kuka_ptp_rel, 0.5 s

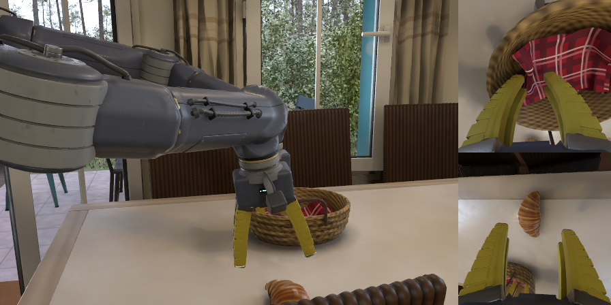R joints 73 41 -87 91 -135 90 121, 657 -250 884, 15 4 -99, -99 9 -14, 91. L joints 77 13 -100 56 -119 84 109, 731 108 823, 3 0 -100, 100 -2 3, 34. Camera 503 -939 1225, 11 97 -22, 99 -12 -2

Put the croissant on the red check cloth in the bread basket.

R: GRIP(91.0)
L: PTP_REL {A1 4.80, A2 1.35, A3 -0.03, A4 3.36, A5 1.08, A6 4.29, A7 -0.59}
L: GRIP(32.6)
